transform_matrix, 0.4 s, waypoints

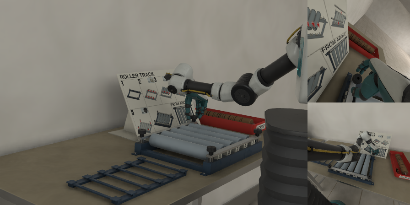R 427 -617 90, 0 0 -100, -56 -83 0, 47, tips 15 16 124, 23 78 126, 6 78 125, -10 40 65, -21 39 59. Base. Camera 219 1360 532, 19 -96 -19, -98 -20 5
matrix: 0.831 -0.557 -0.003 0.427 -0.557 -0.831 -0.002 -0.617 -0.001 0.003 -1.000 0.090; gripper: 0.047; thumb: 0.015 0.016 0.124; index: 0.023 0.078 0.126; middle: 0.006 0.078 0.125; ring: -0.010 0.040 0.065; little: -0.021 0.039 0.059
base: 0.000 0.000 0.000

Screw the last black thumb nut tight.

matrix: 1.000 0.026 -0.003 0.426 0.026 -1.000 -0.001 -0.617 -0.003 0.001 -1.000 0.090; thumb: 0.015 0.015 0.124; ring: -0.010 0.040 0.066
